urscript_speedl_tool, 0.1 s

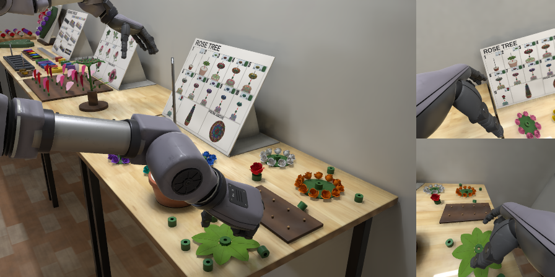R 44 412 585, -8 89 46, 99 4 11, 54, tips 15 -2 125, 24 90 126, 5 44 74, -11 40 66, -27 38 59. L -231 235 1295, 27 93 -27, -77 4 -64, 96, tips 15 12 123, 26 -105 124, 5 -106 125, -16 -106 122, -40 -102 103. Base. Camera 468, 0 39 92, 100 0 0

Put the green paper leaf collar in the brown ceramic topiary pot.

speedl(in_tool([0.000, 0.000, 0.000, 0.00, 0.00, 0.00]), a=5) # right
rq_move(128) # right
set_thumb([0.000, 0.018, -0.003]) # right
set_index([0.000, -0.014, -0.001]) # right
set_middle([0.000, 0.000, 0.000]) # right
set_ring([0.000, 0.000, 0.000]) # right
set_little([0.000, 0.000, 0.000]) # right
speedl(in_tool([0.000, 0.000, 0.000, 0.00, 0.00, 0.00]), a=5) # left
rq_move(0) # left
set_thumb([0.000, 0.000, 0.000]) # left
set_index([0.000, 0.000, 0.000]) # left
set_middle([0.000, 0.000, 0.000]) # left
set_ring([0.000, 0.000, 0.000]) # left
set_little([0.000, 0.000, 0.000]) # left
set_base([0.000, 0.000, 0.00])
